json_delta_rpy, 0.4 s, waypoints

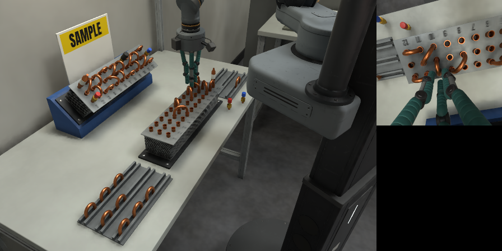R 509 59 131, -1 -1 -100, -82 57 0, 19. Base. Camera -292 692 678, 64 -49 -60, -61 -79 0

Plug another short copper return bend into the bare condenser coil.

{"arm": {"position": {"x": -1.3, "y": 1.7, "z": 19.7}, "rotation": {"roll": 0.0, "pitch": 0.0, "yaw": -1.0}}, "base": {"forward": -0.2, "left": -0.1, "turn_left": 0.0}}
